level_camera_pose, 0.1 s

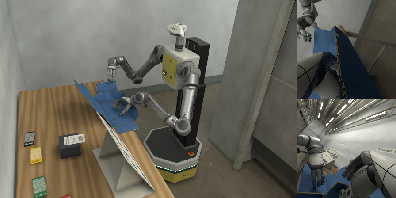R -240 856 1733, 2 71 -70, 1 -70 -71, 30, tips 15 28 134, 24 74 135, 6 74 135, -11 75 131. L -168 990 1513, -60 77 -23, 47 10 -88, 59, tips 12 -13 134, 25 -89 135, 7 -89 135, -11 -90 132. Base. Camera 1009, 2 50 87, 100 -5 0
R440714683502571430501430429030t500500500i500500500m500500500r500500500 L458747628440577477547510412059t500500500i500500500m500500500r500500500 B500500500

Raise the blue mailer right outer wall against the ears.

R440714683502571430501430429028t501502500m500499500 L458750628441577477547510412045t501497500i503502500m500500501
